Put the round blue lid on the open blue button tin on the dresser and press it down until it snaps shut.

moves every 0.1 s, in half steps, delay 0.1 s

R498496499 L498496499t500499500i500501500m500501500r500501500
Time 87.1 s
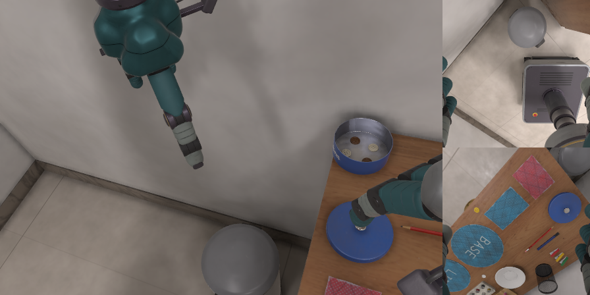C553 R547607276500600500459500591202t500381732i537616735m500616735r463616735e475470204 L458626366500600500541500409202t500620732i537383734m500383734r463383734e390454336

R498496496 L508498494500508500500t500494500i500506500m500506500r500506500
R497498492 L522500487500520500500t500488500i500512500m500512500r500512500
R497498485 L541504477500536500500t500489500i500512500m500512500r500512500
R498498477 L557506467500552500500t500491500i500511500m500511500r500511500
R498496472 L573508460500566500500t500493500i500511500m500511500r500511500
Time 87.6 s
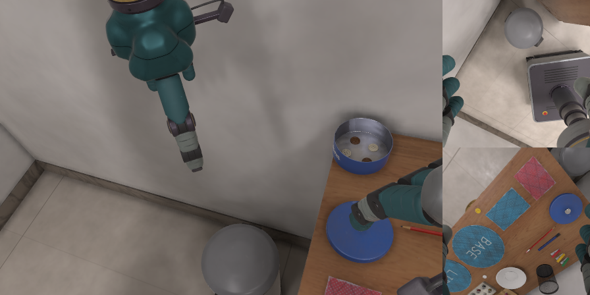C553 R547607274500600499459501591202t500381732i537616735m500616735r463616735e475469203 L467627363500600499516499401180t500607732i537398735m500398735r463398735e395457337

R497496466 L584508454501576498500t500494500i500511500m500511500r500511500
R497496463 L591510452501580498500t500494500i500511500m500511500r500511500
R497496461 L595510450501582498500t500493500i500511500m500511500r500511500
R495496459 L594512451500582497500t500492500i500504500m500504500r500504500
R495498459 L594512451500582497500t500491499i500504500m500504500r500504500
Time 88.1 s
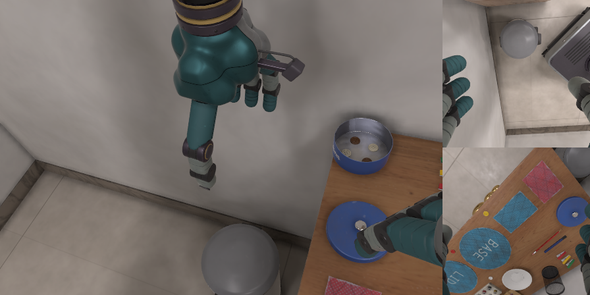C553 R547607265501600500459500591202t500381732i537616735m500616735r463616735e473467198 L489630352499600500450499414156t500598733i537413735m500413735r463413735e407465339

R496496462 L591512452500580497500t500491499i500504500m500504500r500504500
R496496465 L592514450500580497500t500497500i500500499m500500499r500500499e561560512
R496496468 L593518453500582497500t500495501i500505500m500505500r500505500
R496496473 L591520454500582497500t500499500i500502500m500502500r500502500
R496498480 L590526453500580494500t500496499
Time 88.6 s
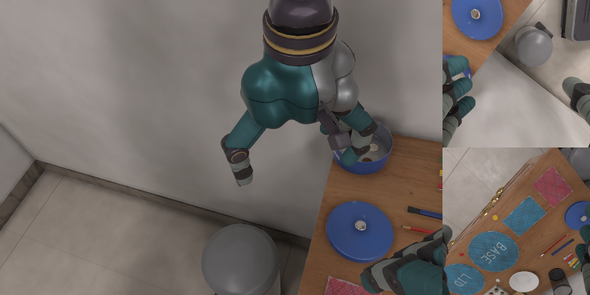C553 R546607255501600500459500591202t500381732i537616735m500616735r463616735e471464191 L516636338497600500402497482142t500588733i537418734m500418734r463418734e427483342

R496498486 L589532455500580494500t500492500i500504500m500504500r500504500
R497496492 L584542456501580496500t500483500i500508500m500509500r500508500
L579550460501582496500t500499500i500501500m500501500r500501500
L564558465500574494500i500496500m500496500r500496500
L545558478501562493500
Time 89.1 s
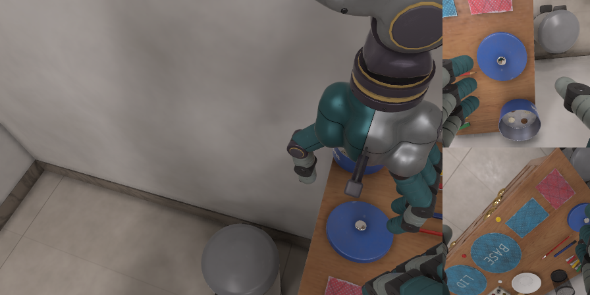C553 R546607253500600500459500591202t500381732i537616735m500616735r463616735e470464190 L538648327497600499417498555132t500581732i537421735m500421735r463421735e444506340

L525550490501546493500
L508536497501530493500e509536511
L500520500501516493500
L496506502500506494500
L497498500500500497500
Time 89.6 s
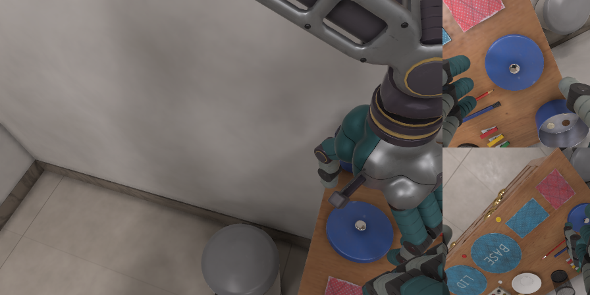C553 R546607253500600500459500591202t500381732i537616735m500616735r463616735e470464190 L542657325499600500435499576138t500584732i537418734m500418734r463418734e447514340

hold
hold
hold
L496496502
R494492500 L495494503
hold
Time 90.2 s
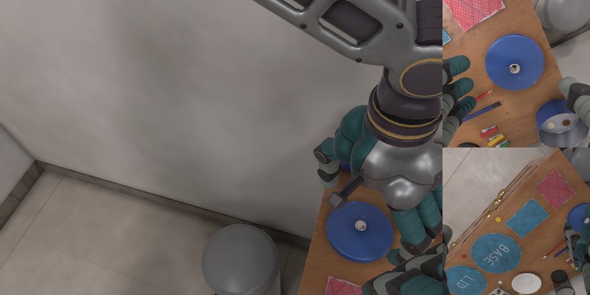C553 R546607253500600500459500591202t500381732i537616735m500616735r463616735e470464190 L542657325500600500434500576138t500584732i537418734m500418734r463418734e447513341

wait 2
L497496500
L497498497t500495500i500503500m500503500r500503500
L494510492i500502500m500502500r500502500
L492526488t500487500i500506500m500506500r500506500
L490540487501500498500t500498500i500504500m500504500r500504500
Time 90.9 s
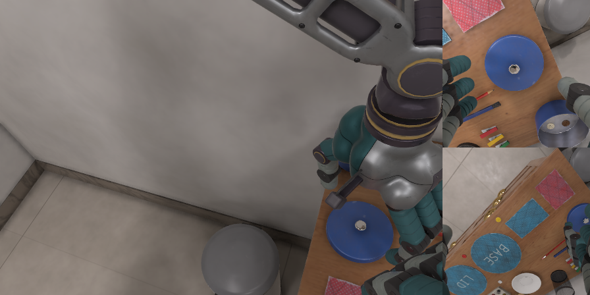C553 R546607253500600500459500591202t500381732i537616735m500616735r463616735e470464190 L541659325500600500434500575132t500580732i537420734m500420734r463420734e447514341

L493544489t500494500i500505500m500505500r500505500
L495536493t500505500i500501500m500501500r500501500
L497526497t500501500i500503500m500503500r500503500
L497520500t500493500i500507500m500507500r500507500
L496516502t500497500i500504500m500504500r500504500
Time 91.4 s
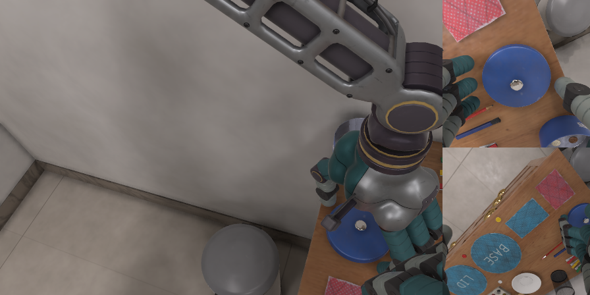C553 R546607253500600500459500591202t500381732i537616735m500616735r463616735e470464190 L541669323500600501434499575125t500578732i537424734m500425734r463424734e449518339

L497512500t500497500
L497508500t500501500
hold
hold
hold
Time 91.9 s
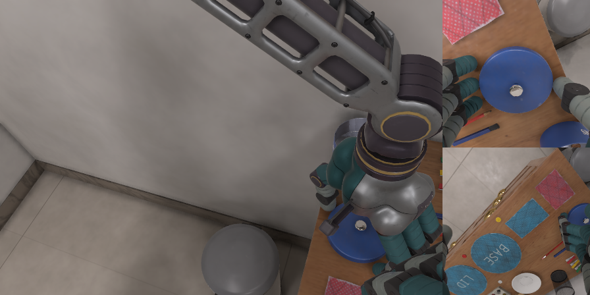C553 R546607253500600500459500591202t500381732i537616735m500616735r463616735e470464190 L540672323500600500434500575119t500575732i537429734m500427734r463429734e450520340

Li500505500r500505500
hold
Li500505500r500505500
Li500505500r500505500
Li500505500r500505500
Lt500495500i500502500m500503500r500502500
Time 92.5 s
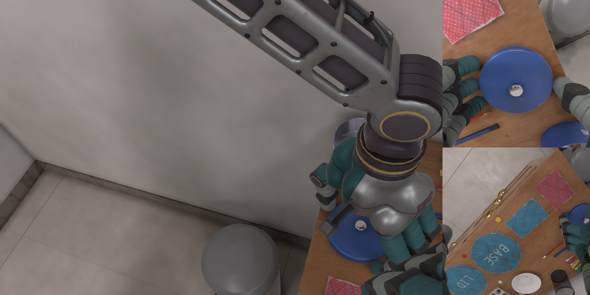C553 R546607253500600500459500591202t500381732i537616735m500616735r463616735e470464190 L540672323500600500434500575119t500575732i537434734m500428734r463435734e450520340

Lt500484499i500505500m500509500r500506500
Lt500473497i500510499m500515499r500511499
Lt500471496i500512499m500517499r500513498
L498492499t500470496i500514499m500521499r500516498
L498478499m500522499
L499460502
